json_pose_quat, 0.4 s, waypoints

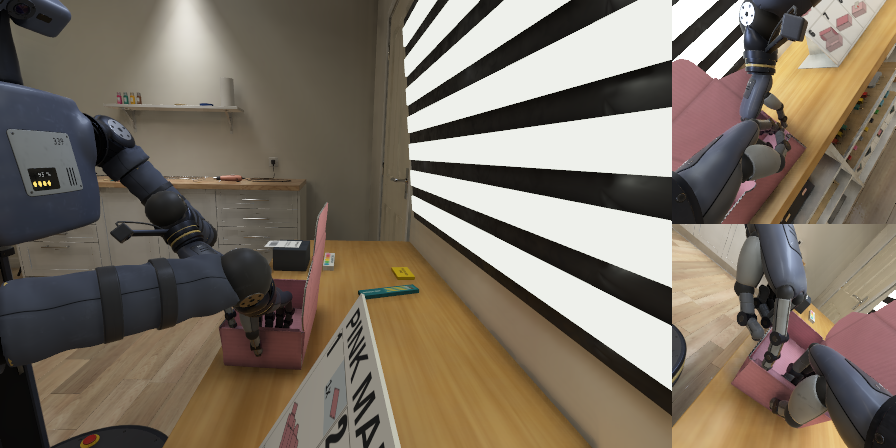R 528 -96 47, 0 17 -99, 2 99 17, 6, tips 15 23 124, 20 44 123, 5 44 124, -12 52 121, -28 60 109. L 428 -66 79, 6 -5 -100, -90 42 -7, 0, tips 33 -78 94, 27 -110 121, 5 -40 64, -10 -38 59, -22 -38 54. Base. Camera 653 -605 376, 1 98 -22, 100 -1 2
{"right": {"position": [0.528, -0.096, 0.047], "rotation": [0.002, 0.008, 0.996, 0.084], "gripper": 0.006, "thumb": [0.015, 0.023, 0.124], "index": [0.020, 0.044, 0.123], "middle": [0.005, 0.044, 0.124], "ring": [-0.012, 0.052, 0.121], "little": [-0.028, 0.060, 0.109]}, "left": {"position": [0.428, -0.066, 0.079], "rotation": [0.012, -0.536, 0.843, -0.035], "gripper": 0.000, "thumb": [0.033, -0.078, 0.094], "index": [0.027, -0.110, 0.121], "middle": [0.005, -0.040, 0.064], "ring": [-0.010, -0.038, 0.059], "little": [-0.022, -0.038, 0.054]}, "base": [0.000, 0.000, 0.000]}

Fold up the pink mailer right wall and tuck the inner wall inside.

{"right": {"position": [0.529, -0.095, 0.047], "rotation": [0.002, 0.009, 0.996, 0.084], "gripper": 0.001, "thumb": [0.017, 0.032, 0.122], "index": [0.020, 0.039, 0.121], "middle": [0.005, 0.042, 0.123], "ring": [-0.012, 0.052, 0.120]}, "left": {"position": [0.426, -0.060, 0.086], "rotation": [-0.003, -0.540, 0.841, 0.004], "thumb": [0.033, -0.077, 0.095], "index": [0.025, -0.090, 0.126], "ring": [-0.010, -0.038, 0.058]}}
